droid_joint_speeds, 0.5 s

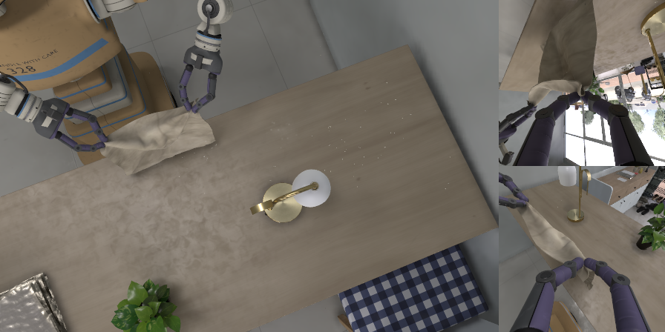R joints 150 -1 -104 92 -41 10 -114, 439 123 1052, 53 56 -64, 73 -68 0, 0, tips 0 -5 147, 0 11 147. L joints 140 79 -86 105 -75 29 2, 438 363 1046, 61 -54 -58, 67 74 2, 0, tips 0 7 147, 0 -10 148. Torso joints 308. Camera 772 382 1937, -16 6 -99, 36 93 0

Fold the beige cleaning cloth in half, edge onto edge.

[-0.27, -0.04, -0.19, -0.17, 0.12, -0.04, -0.23, 1.00, 0.000, 0.000, 0.000, 0.000, 0.000, 0.000, -0.30, -0.16, -0.14, -0.21, 0.21, -0.13, -0.17, 1.00, 0.000, 0.002, 0.002, 0.000, -0.004, 0.002, 0.000]
